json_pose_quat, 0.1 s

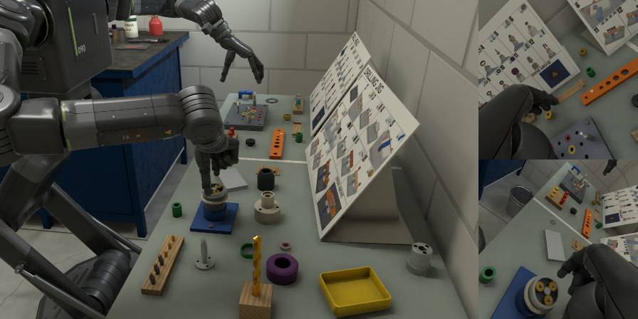R 436 -265 910, 1 4 -100, 6 100 4, 40, tips 14 9 124, 15 84 125, 6 43 74, -10 40 65, -22 39 59. L 430 271 972, 0 0 -100, -100 0 0, 96, tips 15 12 123, 21 -106 124, 4 -106 125, -13 -107 122, -28 -104 102. Base. Camera 589 -980 1334, -12 88 -46, 99 13 -1
{"right": {"position": [0.436, -0.265, 0.910], "rotation": [0.007, 0.029, 0.999, 0.020], "gripper": 0.040, "thumb": [0.014, 0.009, 0.124], "index": [0.015, 0.084, 0.125], "middle": [0.006, 0.043, 0.074], "ring": [-0.010, 0.040, 0.065], "little": [-0.022, 0.039, 0.059]}, "left": {"position": [0.430, 0.271, 0.972], "rotation": [0.001, 0.707, -0.707, 0.000], "gripper": 0.096, "thumb": [0.015, 0.012, 0.123], "index": [0.021, -0.106, 0.124], "middle": [0.004, -0.106, 0.125], "ring": [-0.013, -0.107, 0.122], "little": [-0.028, -0.104, 0.102]}, "base": [0.000, 0.000, 0.000]}

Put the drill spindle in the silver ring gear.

{"right": {"position": [0.440, -0.330, 0.904], "rotation": [0.007, 0.143, 0.989, 0.025], "index": [0.015, 0.083, 0.125], "ring": [-0.010, 0.040, 0.066], "little": [-0.021, 0.039, 0.059]}, "left": {"position": [0.429, 0.271, 0.972], "rotation": [0.000, 0.707, -0.707, 0.000]}}
